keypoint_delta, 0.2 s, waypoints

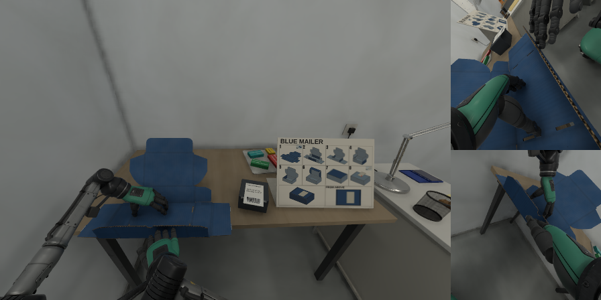R -171 507 200, -4 100 6, -51 -7 86, 28, tips 55 104 74, 27 142 99, 5 151 104, -16 140 103, -40 123 84. L -295 524 397, 1 99 13, -99 2 -12, 96, tips 14 11 123, 21 -104 124, 3 -104 125, -13 -105 121, -27 -101 104. Base. Camera 1289, 1 50 87, 100 -1 0

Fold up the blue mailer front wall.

R496500543511497484506503492t500500500i500502497m500502497r498507491l500500501 L500515501498499495498502495t502497501i500500500m500497501r500500500l500498500 B500500500
